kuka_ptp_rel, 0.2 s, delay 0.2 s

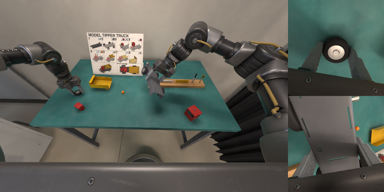R joints 91 26 -80 92 -70 18 154, 545 -49 146, -8 57 -82, -11 81 57, 70. L joints 106 47 -128 81 -66 15 -39, 560 464 22, -1 0 -100, 30 -95 0, 49. Torso joints 704. Base. Head 0 52. Camera 126 1 533, 62 0 -79, 0 -100 0

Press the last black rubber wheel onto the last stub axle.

R: PTP_REL {A1 0.00, A2 -0.01, A3 -0.02, A4 -0.08, A5 0.00, A6 0.03, A7 -0.06}
R: GRIP(59.7)
L: PTP_REL {A1 4.07, A2 -0.38, A3 0.76, A4 -0.13, A5 -4.11, A6 2.42, A7 -0.83}
L: GRIP(39.2)
